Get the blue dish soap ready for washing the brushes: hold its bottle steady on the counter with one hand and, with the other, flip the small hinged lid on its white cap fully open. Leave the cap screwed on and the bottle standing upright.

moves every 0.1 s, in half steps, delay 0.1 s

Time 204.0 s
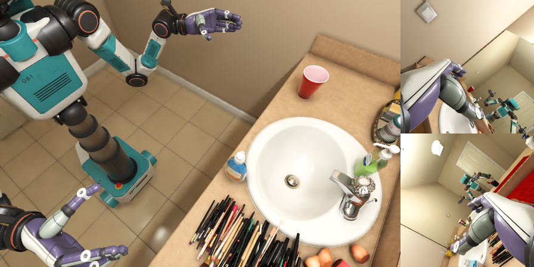C559 R457594267584487552553500415093t515490622i521603619m504605623r487605619l472601598e347658279 L513598405558490419420511441093t515510622i521397619m504395623r487394619l472399598e420675438

hold
R505504509498502501500 L504502491503504496500
R511514521497506504500 L511506478505508493500
R519524535494510506500t500501500i500499500m500499500r500499500 L521512466509514491500
R524530544493514508500t501500500i500499500r500499500 L527514454513520486500
R527534551491516509500t500503500l500499500 L532516445516522483500
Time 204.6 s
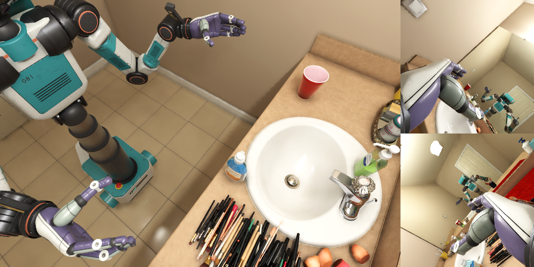C559 R461599273588492546546499411093t515491622i521603619m504604623r487605620l472602598e352663286 L517601397549492413416521451093t515510622i521397619m504395623r487394619l472398598e422673443

R530538556490518510500t500508501i500497501m500498500r500499500l500499501 L534518441515524481500
R531540558490520510500t500501500i500501500m500499500 L535518438516526480500
R534540559490520510500t500505501i500498501m500498500r500499500l500499501e538528571 L534518436516526480500
R536540558490518510500t500497499i500500501r500499500e526516549 L533518435516526480500
R535540556490518510500i500501500m500499500r500500499l500501500e520508533 L532518433517526482500
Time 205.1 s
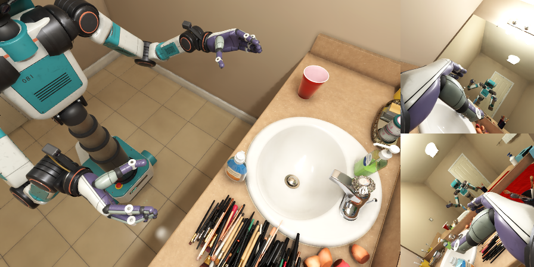C559 R471611289595505530530494405091t515496623i521601620m504603623r488603620l472600599e362671304 L526606379525499403413543477093t515510622i521397619m504395623r487394619l472398598e435659461

R534540555492518511500t500498499i500499500m500499500r500499500l500499500e518504525 L531518436517524482500
R533538553491518509500e520502521 L531518438516524483500
R533538548491516509500t500503500i500499500r500498500l500499501e522500516 L530518441516522483500e591368522
R532536544491516509500t500508501i500498500m500498500r500499500e524496512 L529516448516520483500e576404489
R532534542491516509500t500501500i500501500r500499500l500501500e529494507 L527514449514520484500e563436469
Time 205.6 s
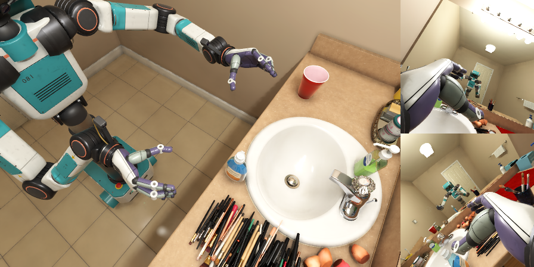C559 R479621301598515514516489402091t515495622i521600620m504602623r488602619l472599600e366672309 L533611363506510401419558500093t515510622i521397619m504395623r487394619l472398598e455630471

R533534546491514509500i500499501m500499500l500499500e532490505 L526514447514522484500e557460454
R536538546491516509500t500501500i500496502m500496500r500495500l500496502e539486504 L526516443516522483500e553476442
R538540546491518509500t500499500i500498501m500499500r500499500l500499501e542488519 L527518436517524482500
R542542548490518510500i500501500l500503498e545494542 L526520430517524482500
R546544548490518512500i500501500r500501500l500501500e549488537 L523520429519524481500
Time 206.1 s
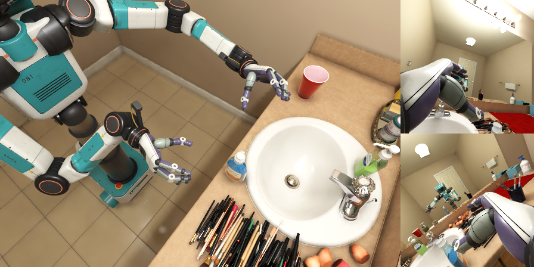C559 R489632313597524497501481402086t515497622i521597621m504598623r488599619l471597601e376669312 L539617347488524404433569526093t515510622i521397619m504395623r487394619l472398598e471620457

R547544545490518512500t500500499m500499500l500499501e558474519 L521522430519524481500
R548544540490518512500t500501500m500499500r500499500e563464507 L519522429517524482500
R553546535491518509500l501500500e566456510 L513524427517526482500
R553542526491516509500i500499500r500499500l500499500e565452511 L506524435517524482500
R547534516491514509500e561452508 L498522445516520483500
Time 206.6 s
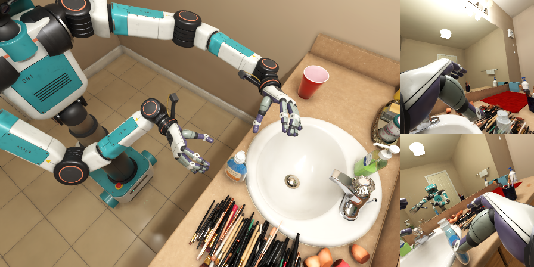C559 R504646324591532475485470406086t515497622i521598621m504598623r488599619l472598601e396659319 L544625326470545416458573554093t515510622i521397619m504395623r487394619l472398598e483614424

R538526507493512508500e551456507 L491520457510514485500
R530518500497508506500l501498501e539462504 L487514471508510489500
R518510500498504505500l501498501e523476501 L490510485506506494500
R506502499 L494502494
R499500498 L497500499500502500500
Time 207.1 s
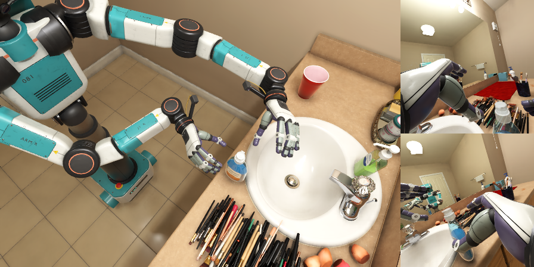C559 R511651324588535468480465408086t515497622i521597621m504598623r488598619l472595602e405651321 L541629320467553422468572562093t515510622i521397619m504395623r487394619l472398598e484613413

hold
hold
hold
R499498503
R499498503
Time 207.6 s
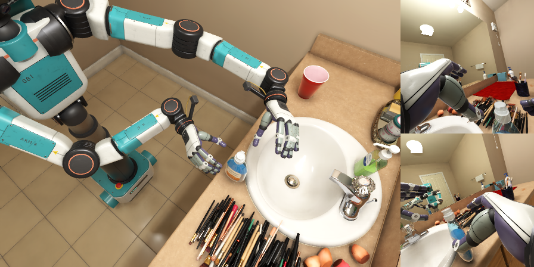C559 R511651324588535468481465408086t515497622i521597621m504598623r488598619l472595602e405651320 L541629320466553422469572562093t515510622i521397619m504395623r487394619l472398598e484613412

R500496504
L500498500
R498498501
hold
hold
R519506492t500502500i500496501m500497500r500498500l499504498e514482501
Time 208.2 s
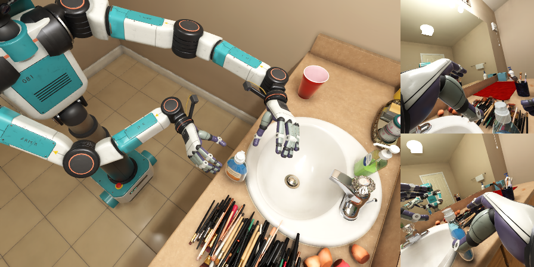C559 R511651324588535468481465408086t515497622i521597621m504598623r488598619l472595602e405651320 L541629320466553422469572562093t515510622i521397619m504395623r487394619l472398598e484613412

R539514484500502500500t500506500i500494502m500494500r500494500l499501500e529466503
R548518479t500509500i500491502m500491500r500491500l500498501e540454506
R550518480t500511500i500491501m500494500r500495500e540450511
R542512482t500509500i500492501m500495500r500495500l500495502e533456514
R527508488502500499500t500502500m500495500r500495500l500494502e524466515
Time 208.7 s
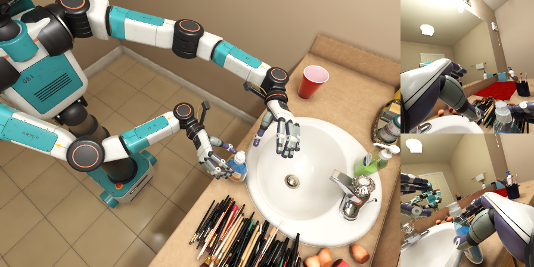C559 R521655320588535467480465408069t515505622i521589623m504590623r488591619l472594602e413642322 L542629320467553422469572562093t515510622i521397619m504395623r487394619l472398598e484613412

R515504494t499500500i500498500m500495500l500495502e515480510
Rt500499500m500496500r500496500l500495502 L500500500
R503500501t500502500 L500500500
Rt500503500i500499500m500497500r500497500l501500500
Rt500504500i500495500m500495500r500495500l500498501
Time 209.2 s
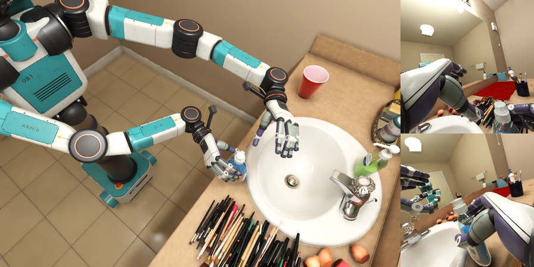C559 R526656318588535467479466408060t515509622i521584623m504584623r488585619l472587605e416637325 L541629320467553422469572562093t515510622i521397619m504395623r487394619l472398598e484613412

Rt500504500i500494500m500495500l500497501
Rt500504500i500495500m500495500r500495500l500497501
Rt500503500i500495500m500495500r500495500l500496501
Rt500503500i500495500m500495500r500495500l500495501
Ri500495500m500495500r500495500
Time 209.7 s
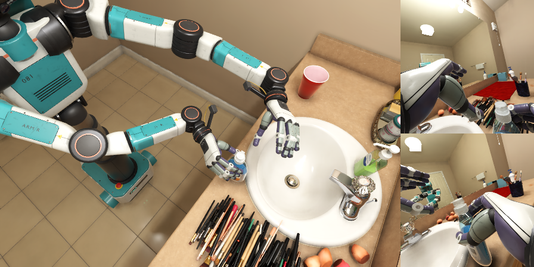C559 R526656318588535467480466408048t515514622i521577623m504578623r488579620l472584606e416637325 L542629320467553422469572562093t515510622i521397619m504395623r487394619l472398598e484613412

Rt500503500i500495500m500495500r500495500
Rt500503500i500495500m500495500r500495500
Rt500504500i500495500m500495500r500495500l500496501
Rt500505500i500495500m500495500r500495500l500493501
Rt500505500i500501500m500495500r500495500l501490501
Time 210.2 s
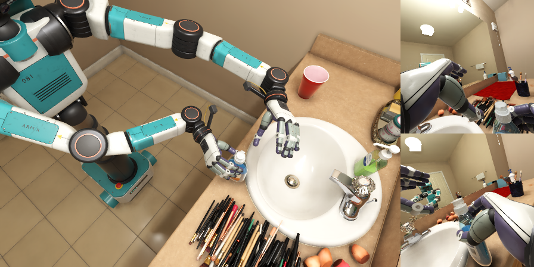C559 R526656318588535467480466408037t515518622i521570623m504570623r488571620l472579607e416637325 L542629320467553422469572562093t515510622i521397619m504395623r487394619l472398598e484613412

R497500499t500500499i500501500m500495500r500495500
R497508499m500497500r500495500l500494500
R498514501t500513497i500490499m500497499r500495500l500494500
R498512501t501526493i499484497m500495497l500495500
Rt501534488i499480495m500491496
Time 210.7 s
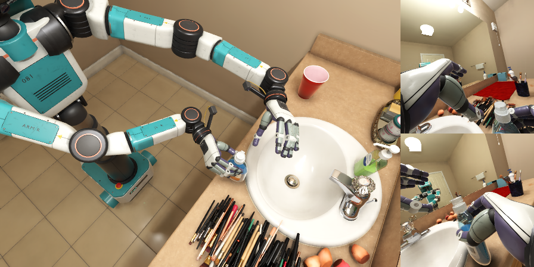C559 R525657318588535467479466408033t517520622i521570623m504567624r488563620l472566608e416637325 L541629320467553422469572562093t515510622i521397619m504395623r487394619l472398598e484613412

Rt500531489i499479495m500489496r500495498
R499504498t499531489i499478495m500488496r500494498l500498500
Rt499530489
R499506498l500499500 L496500497
R499510498 L476508490
R499514498 L458514484
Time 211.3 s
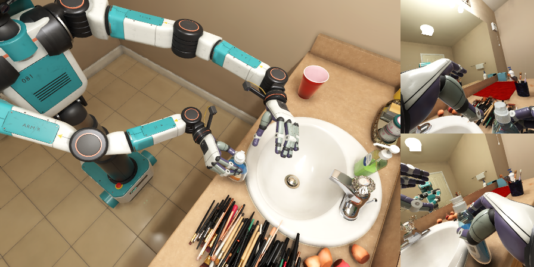C559 R526657318588534467479466408031t518523622i520570623m504567623r487562619l473563608e416637326 L541629320467553422469572562093t515510622i521397619m504395623r487394619l472398598e484613413

L462514484
Rt497530489i500478494 L475510484
L485506485500502500500
L491498487
L494494489
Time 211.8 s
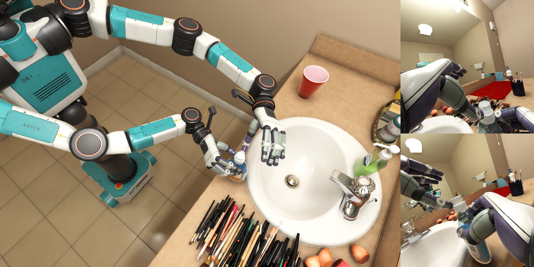C559 R526658318588534467479466408031t518523622i521570623m504567623r487562619l473563608e416637326 L532632315466553422469572562093t515510622i521397619m504395623r487394619l472398598e483616419

L495490491
Rt496529489m501488495 L495486491
L495484491
L498480492t504497501
Rt494528490i499477494m500487495 L498476492t506495501
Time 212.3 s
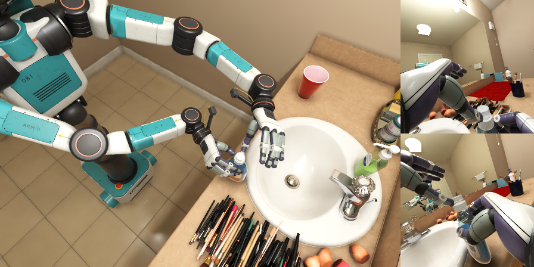C559 R525658318588534467479466408031t518524621i521571623m504568623r487562619l473563608e416637326 L531630314466553423470572563093t511513621i521397619m504395623r487394619l472398598e483615419

L495476491t507494502
L494484489t507494501
L490486481t509493502
L483492473t510492502
Rt492527490i500475494m501486495r501494498 L481508469t507495501
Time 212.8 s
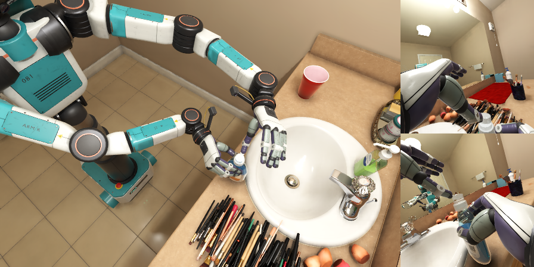C559 R525658318588534467479466408031t518524621i521572623m504568623r487563619l473563608e416637325 L530625311466553422470572562093t514510622i521397619m504395623r487394619l472398598e484613419

L485516472t500501500
L486514478t496503500
Rt493529489i498478494 L491514482t495504499
L496512488
L499504494
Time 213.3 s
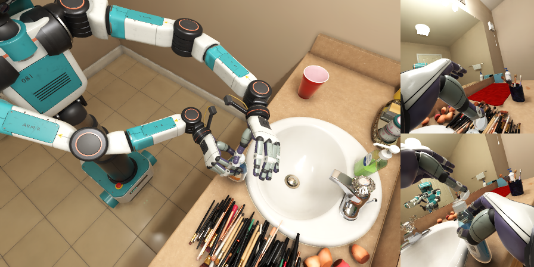C559 R526658319588534468479466408031t517523622i522570623m504567623r488562619l473563608e416637326 L526628305466553422470572562093t517509623i521397619m504395623r487394619l472398598e483615416

L505482502
L510464506
Rt492529489 L507470505
hold
hold
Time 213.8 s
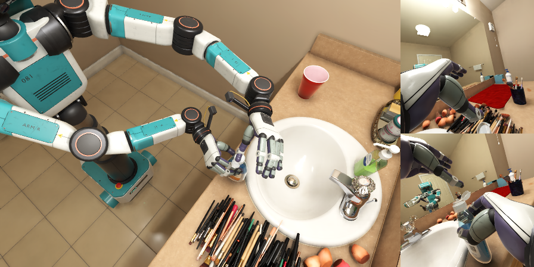C559 R526658319588534468479466408031t517523622i520570623m504568623r487562619l473563608e416637326 L527624305466553422470572562093t515510622i521397619m504395623r487394619l472398598e484613416

hold
hold
R498508496t495515496i500489498m500493498r501497499 L506484508501496497500
R498504496t500501500i500501500m500501500r500501500 L512470518503492496500
R498502496t500499500l500501500 L515458533503490494500
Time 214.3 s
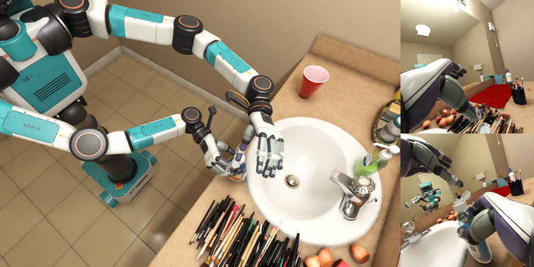C559 R526658318588535468479466408031t517523622i520570623m504568623r488563619l473563608e416637325 L528621306468554422469572562093t515510622i521397619m504395623r487394619l472398598e484611419

R499500498t500501500 L515454544504488491500
Rt499500500 L514452556506486490500
R496498500i500500499m500501500r500501500l500501500 L513456563506486490500
R482492505t499497500i500504500m500504500r500504500l500505500 L514462569506486490500
R465484512t498494499i500508499m500509499r500509500l500510500e488508461 L514468572506484490500
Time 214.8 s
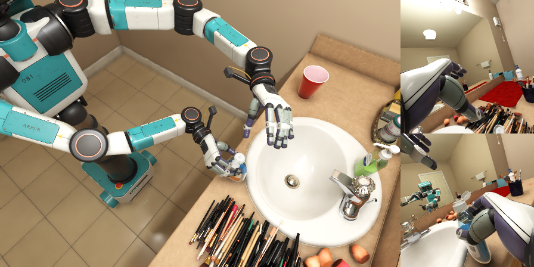C559 R525657318588535467479466408035t518521622i520572623m504569623r487564619l472564608e416638325 L532611318481559421468572562093t515510622i521397619m504395623r487394619l472398598e484603433

R444474519t497490500i500511500m500511500r500515500l500514499e483506443 L510470574506484490500
R428468523t498490500i500510500m500512500r500513500l500513498e478512442 L509476577506486490500
R418462525t499490500i500509500m500511500r500513500l500515497e473516446 L509478577506486490500
R412458527t500491500i500508500m500511500r500514500l500514496e470522457 L509482577506486490500
R409454526t500490500i501509499m500511500r500514500l501510497e470522464 L508484570504486491500
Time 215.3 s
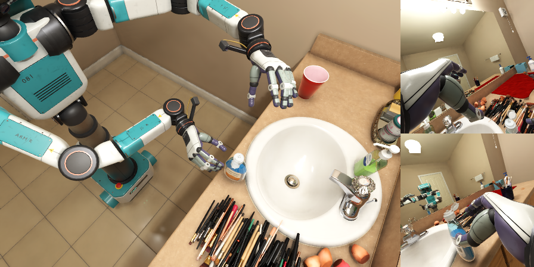C559 R509650324588535468480466408060t515509622i521585623m504584623r487580620l472581607e410641311 L536604339499564423465572561093t515510622i521397619m504395623r487394619l472398598e478596452

R414454521t500489500i501510498m500511500r500511500l500510496e475514470 L505488561504488491500
R427458516t500488500i500510498m500511500r500512500l499510496e483506477 L504492546503492494500
R443468512t500490500i500510497m500511500r500511500l499510495e487510489 L502496533503494496500
R469482505t500493500r500507500e490512498 L502498517
L501498506
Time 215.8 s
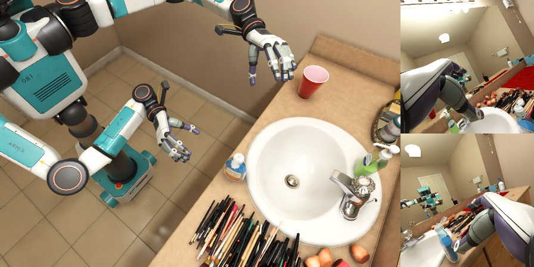C559 R487639329588535468480466408093t515492622i521601620m504602623r487602620l472599600e403646304 L538601355512567426464572559093t515510622i521397619m504395623r487394619l472398598e471594464

R500498500r500503500
hold
hold
hold
hold
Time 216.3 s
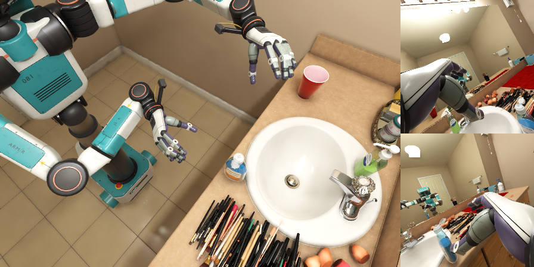C559 R487639329588535467479466408093t515490622i521603619m504605623r487606620l472601599e403646304 L538601355511567426464572559093t515510622i521397619m504395623r487394619l472398598e471594464

hold
hold
hold
hold
hold
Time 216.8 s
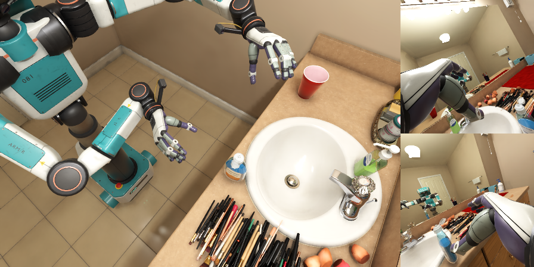C559 R487639329588535467479466408093t515490622i521603619m504605623r487606620l472601599e403646304 L538601355511567426464572560093t515510622i521397619m504395623r487394619l472398598e471594464

hold
hold
hold
hold
hold
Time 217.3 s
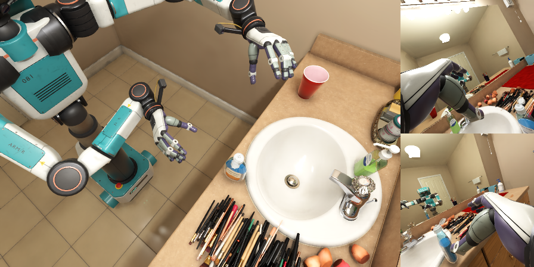C559 R487639329588535467479466408093t515490622i521603619m504605623r487606620l472601599e403646304 L538601355511567426464572560093t515510622i521397619m504395623r487394619l472398598e471594464

done
